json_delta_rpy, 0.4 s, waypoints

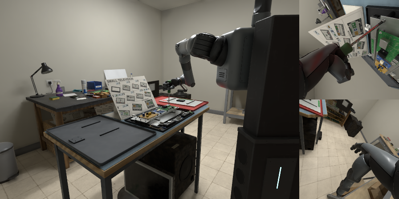R 468 -515 183, 0 0 -100, 98 21 0, 96, tips 17 -26 116, 31 121 114, 6 122 115, -20 122 111. L 531 355 177, -87 47 -17, -50 -85 17, 0, tips 23 -36 94, 25 -44 67, 6 -39 65, -13 -37 59. Base. Camera -683 453 370, 98 2 -22, 1 -100 -1

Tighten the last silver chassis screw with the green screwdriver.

{"right": {"position": {"x": 1.2, "y": 0.6, "z": 0.0}, "rotation": {"roll": -0.1, "pitch": 0.1, "yaw": 0.0}, "thumb": {"thumb_x": -0.2, "thumb_y": -3.4, "thumb_z": -1.8}, "index": {"index_x": -0.5, "index_y": -0.3, "index_z": 0.5}, "middle": {"middle_x": 0.0, "middle_y": 0.0, "middle_z": 0.1}, "ring": {"ring_x": -0.4, "ring_y": -0.2, "ring_z": 0.1}}, "left": {"position": {"x": 23.7, "y": 23.3, "z": -2.9}, "rotation": {"roll": 0.3, "pitch": 0.7, "yaw": -27.6}, "thumb": {"thumb_x": 0.0, "thumb_y": -0.6, "thumb_z": -0.1}, "index": {"index_x": 0.0, "index_y": -1.5, "index_z": -3.3}, "middle": {"middle_x": 0.0, "middle_y": -1.1, "middle_z": -6.1}, "ring": {"ring_x": 0.1, "ring_y": -1.9, "ring_z": -2.0}}}
